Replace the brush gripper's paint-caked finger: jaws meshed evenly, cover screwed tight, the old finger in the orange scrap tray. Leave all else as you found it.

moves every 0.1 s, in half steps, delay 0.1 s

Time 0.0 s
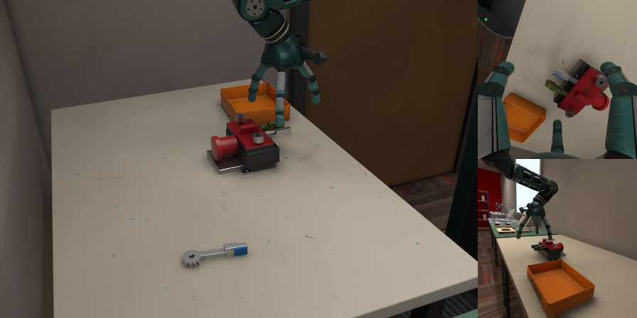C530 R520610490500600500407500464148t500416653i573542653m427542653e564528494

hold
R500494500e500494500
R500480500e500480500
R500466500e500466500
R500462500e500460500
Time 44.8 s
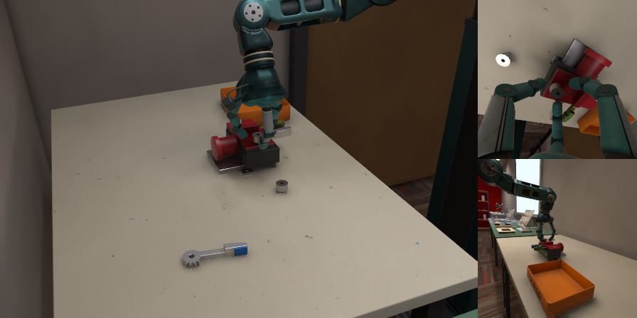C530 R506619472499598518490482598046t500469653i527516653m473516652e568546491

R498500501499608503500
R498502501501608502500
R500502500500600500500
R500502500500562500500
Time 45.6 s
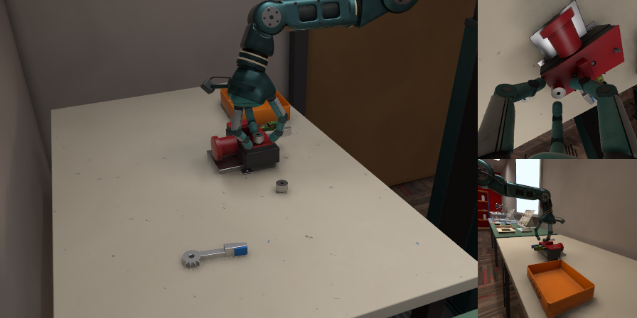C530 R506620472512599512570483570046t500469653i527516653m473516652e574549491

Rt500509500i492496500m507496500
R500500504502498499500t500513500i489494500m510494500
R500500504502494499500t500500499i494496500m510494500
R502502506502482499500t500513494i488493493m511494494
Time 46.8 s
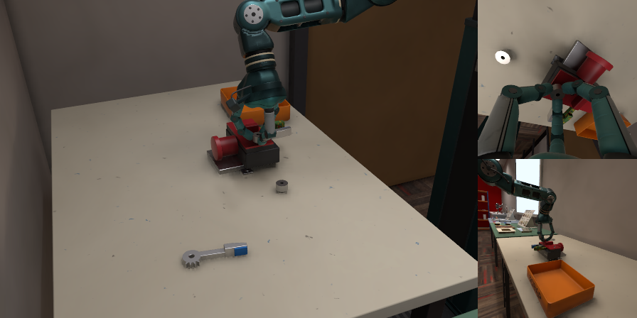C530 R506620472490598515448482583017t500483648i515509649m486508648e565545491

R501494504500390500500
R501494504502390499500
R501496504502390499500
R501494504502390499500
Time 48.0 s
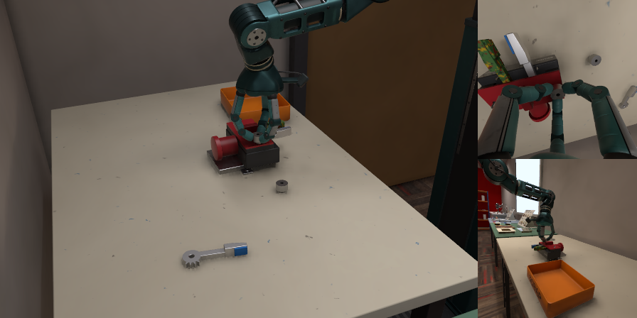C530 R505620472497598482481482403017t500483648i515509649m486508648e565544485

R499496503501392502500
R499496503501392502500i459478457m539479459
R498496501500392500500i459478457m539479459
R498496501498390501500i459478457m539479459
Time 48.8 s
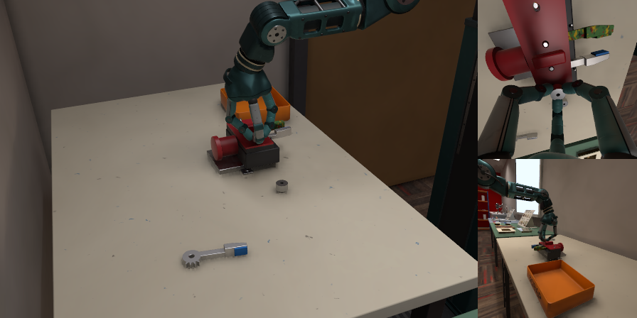C530 R505620472517599496594483471017t500483648i515509649m486508648e575549489

Ri458478457m540479459
Ri458478457m540479459
Rt500524485i465482471m533483472
Rt500509496i486493493m513493493
Rt500499500i500500501m500500501
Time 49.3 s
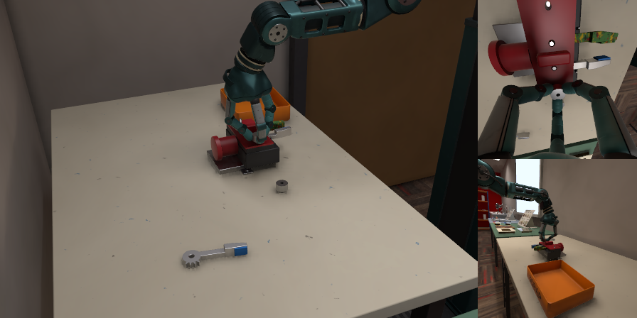C530 R505620472516599496595483473018t500483648i515509649m486508648e575549489

R499496503497508499500t500499500i501500500m499500500
R501496502497520499500t500498499i501501499m500500499
R503498501497554499500t500498500i501501499m500500499
R503498501499588498500t500496500i503502499m499501498
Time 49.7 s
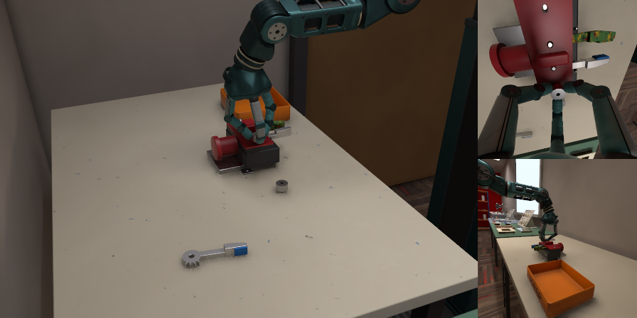C530 R505619473516599494592483464023t500481648i517510650m482510650e574549489

R503500501500606500500
R503500501502608499500t500499500i502501500
R503502501499608498500t500499501i503502501m497502501
R500500500500608500500
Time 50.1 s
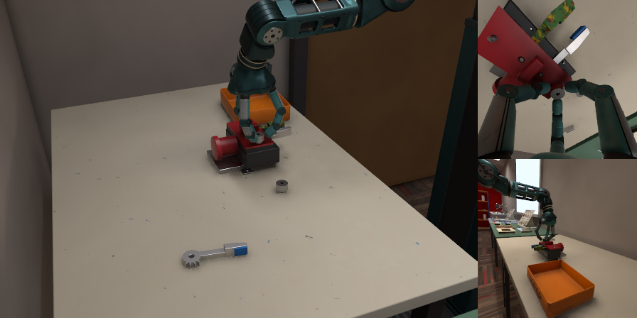C530 R506619473507598484541483411028t500478648i520511649m481511648e570546486

R503500501502608499500t500496502i504502501m496502502
R502498499501608497500t500494503i504502502m496503503
R502498499499608498500t500494503i504502502m496503502
R502500499500608500500t500495502i503502502m496502502
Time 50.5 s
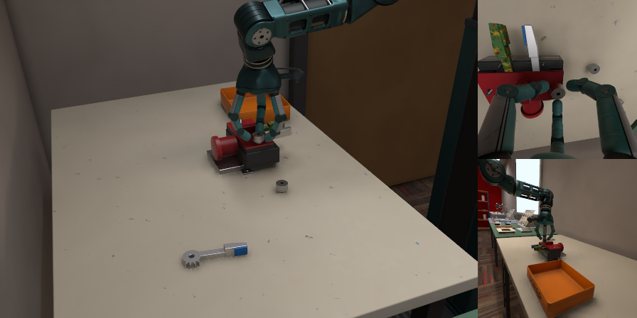C530 R506619473494598484465483408038t500473651i524514651m477514651e564543485

R502500499500608500500
R499500498500608500500
R499500498500608500500t500499500i501501500
R502500499499608498500
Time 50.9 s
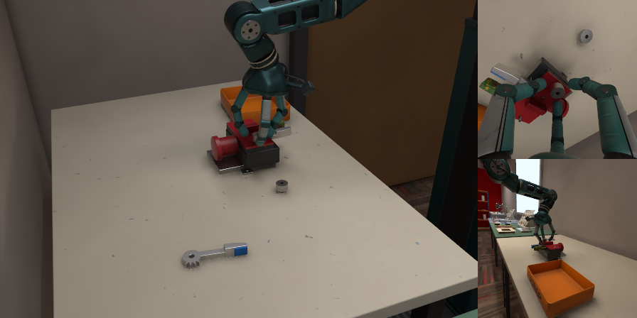C530 R506619472484598493410482460044t500470652i526515652m474515652e560541486

R500498500499608498500
R497500499500608500500
R499500498498608501500
R500500500498608501500
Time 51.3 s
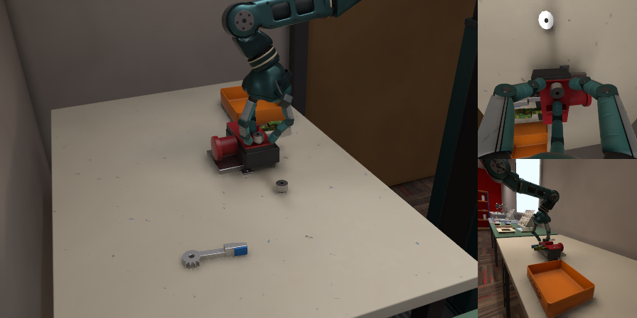C530 R505619472484598507409482537045t500469652i527515652m474515652e561542489

R500500500500608500500
R497500499500608500500
R498500501500608500500
R498500501500608500500
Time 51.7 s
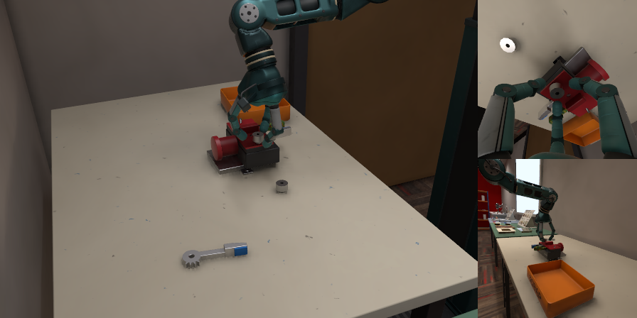C530 R505619472494598516462482591045t500469652i527515652m474515652e566545491

R500500500501608502500
R500500500501606502500
R500502500501606502500
R498502501498600501500
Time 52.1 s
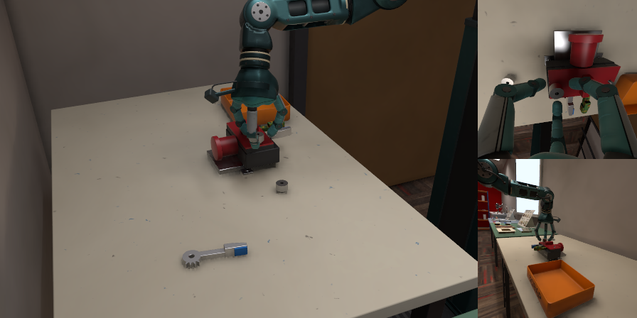C530 R505619472507598516538482591045t500469652i527515652m474515652e572548492

R500502500498564501500
R499502498501524502500
R500502500
R502500499500500500500
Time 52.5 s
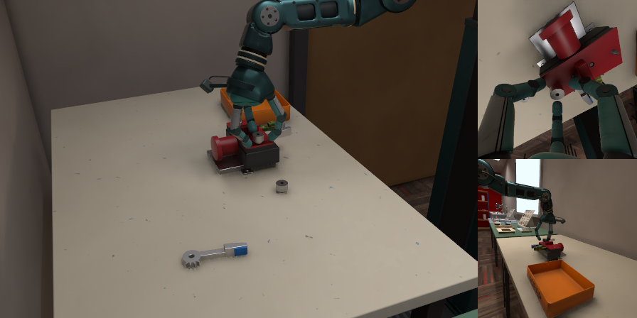C530 R505620472512599512570483570045t500470652i527515652m474515652e574549491

Rt500499501
Rt500501501i498499500m502499500
Rt500507500i493496500m507496500
R501500502500498500500t500512500i490494500m510494500
R503500501500494500500t500509500i493496500m507496500
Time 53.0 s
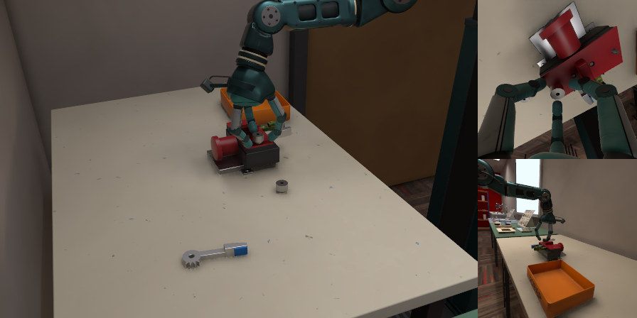C530 R505619472512599512570483570037t500473652i523514652m477513653e574549491

R502500499500482500500t500512495i486492493m515492493
R502500499502448499500t500526485i468482477m532482477
R502500499502414499500t500534477i461478465m539477464
R502498499500396500500t500538472i459476459m542476457
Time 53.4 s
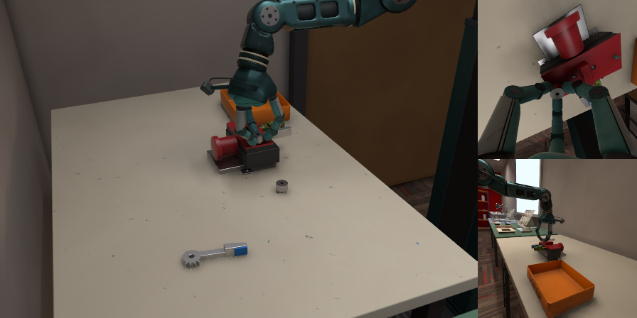C530 R506620472509598516549482585019t500482651i515509650m485508650e573549492

R503498501499392498500t500539470i457475455m543475453
R503498501499392498500
R503496501500392500500
R503496501500392500500i457475455
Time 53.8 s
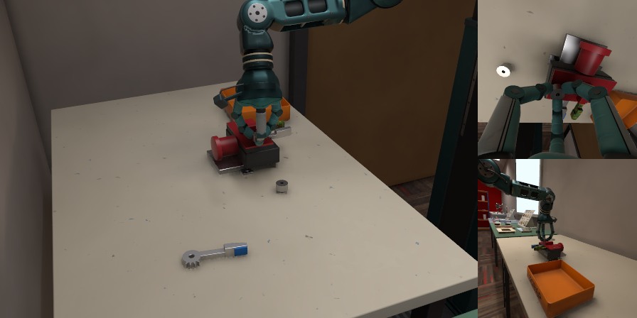C530 R506620472495598517474483595017t500483650i515508650m486508650e567546491

R503496503500392500500
R503496503502392499500
R501496504502392499500
R501496504502392499500
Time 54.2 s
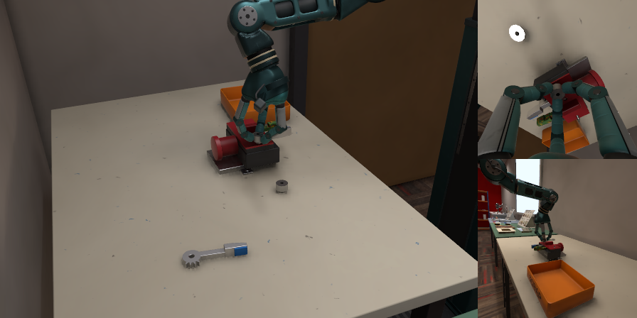C530 R506620472484598508414482547017t500483650i515509650m486508650e561542489

R501496504500392500500
R501498504500392500500
R500498504500392500500
R499496503501392502500
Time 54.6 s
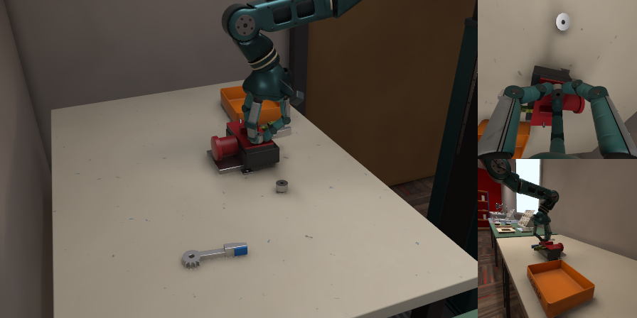C530 R506620472484598494406483472017t500483650i515509650m486508650e560541486

R499496503501392502500
R499498503501392502500
R499498503501392502500
R499496503501392502500
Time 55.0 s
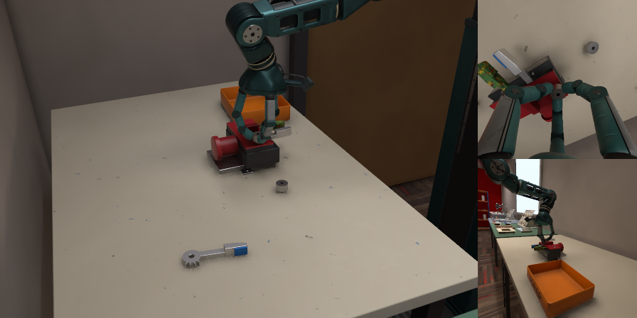C530 R506620472492598484454482413017t500483650i515509650m486508650e564543485

R498498501501392502500t500537472i457475453m543475452
R498498501500392500500
R498498501500392500500
R498498501501392502500
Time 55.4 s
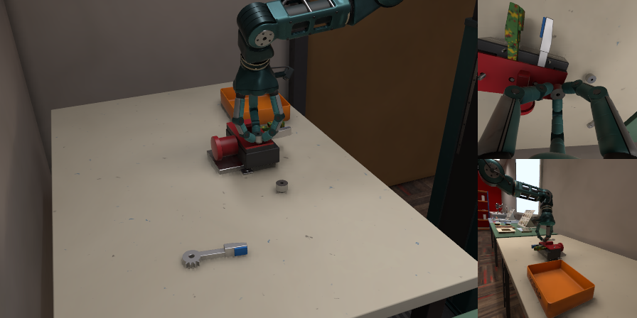C530 R505620472506598483530482406017t500483650i515509650m486508650e569546486

R500498500499392503500
R500498500498392501500
R500498500498398501500
R500498500498436501500
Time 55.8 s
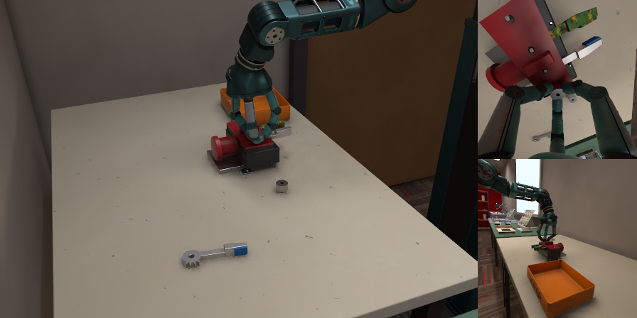C530 R505620472516598493588483455017t500483650i515509650m486508650e574549488

R501498502498476501500
hold
hold
Rt500529481i464479468m537479467
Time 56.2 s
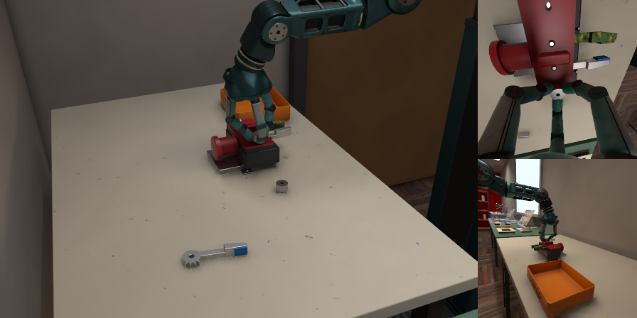C530 R505620472516599496595483474017t500483650i515509650m486508650e575549489

R501498502499504498500t500511495i485492492m515491492
R501496502499508498500t500499500i500500501m500500501
R501496502497518499500t500499500i501500500m499500500
R501498504497552499500t500499499i501501499m499500499
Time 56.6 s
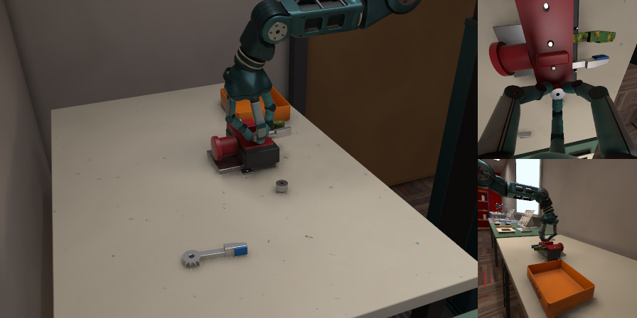C530 R505619473516598493592483464022t500481650i516509651m483510652e575549489

R503498503499588498500t500498500i501501499m500500499
R503498501500606500500t500494500i505503500m496503499
R500500500502608499500t500488502i508505502m492505500
R502502499502608499500t500491502i508505502m490506501
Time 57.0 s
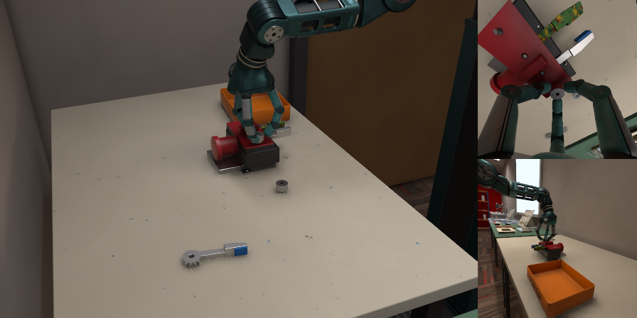C530 R506619473509598485550482415032t500475651i520512651m479512651e571547487

R502500499500608500500m494503501
R503500501500610500500t500498501i504502501
R500498500499608498500
R502498499499608498500
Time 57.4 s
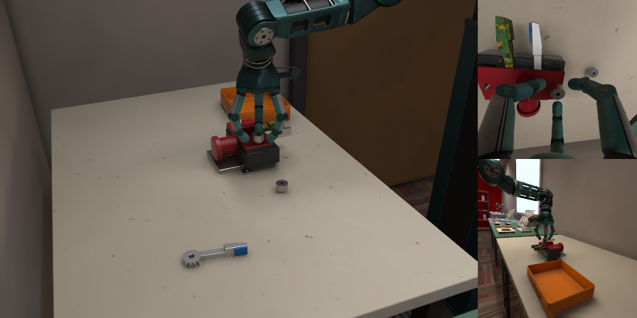C530 R506619473495598483475482405045t500469652i526515652m473516652e565544485

R502500499500608500500
R502500499500608500500
R499500498499608498500
R499498498499608498500
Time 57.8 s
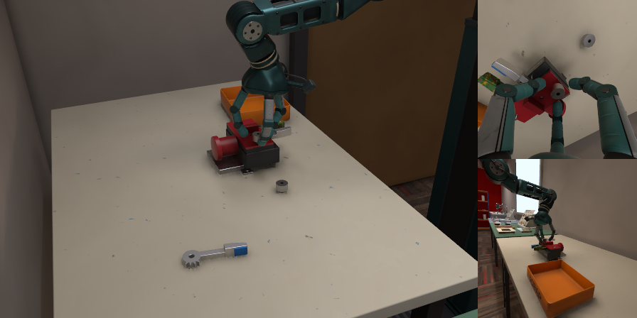C530 R506619472484598491414482452046t500469653i527515653m473516652e561541486

R499500498500608500500
R500500500500608500500
R500500500500608500500
R499500498500608500500
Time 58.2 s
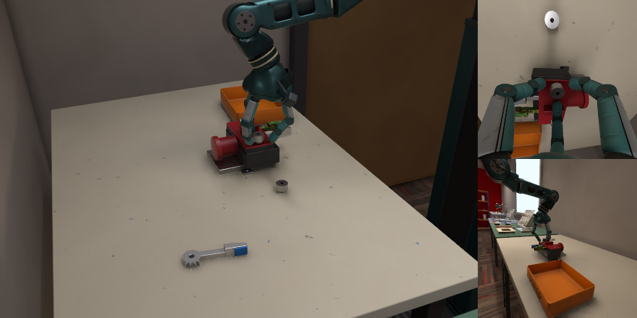C530 R506619472483598505405482527046t500469653i527515653m473516652e561542488

R500500500498608501500
R500500500498608501500
R500500500498608501500
R497500499500608500500
